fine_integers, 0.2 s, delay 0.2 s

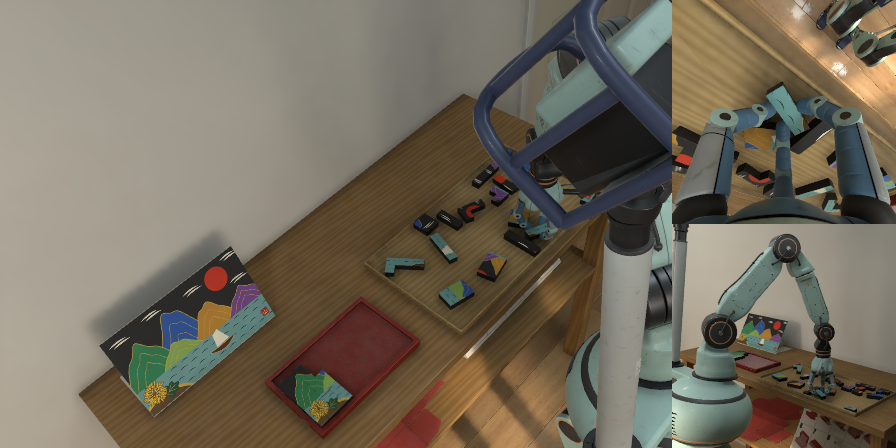R 321 -206 27, 0 0 -100, -10 99 0, 24, tips 0 -19 146, 23 12 147, -14 7 146. Base. Camera -226 748 1221, 56 -40 -73, -69 -71 -13
32091,-20592,2745,1618,-31367,26,2418,0,-1923,14610,2258,1208,14697,-1394,663,14595,0,0,0

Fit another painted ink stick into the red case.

32265,-16206,6689,-628,-31415,33,915,0,-1848,14583,1948,1062,14590,-1189,645,14551,7,14,4
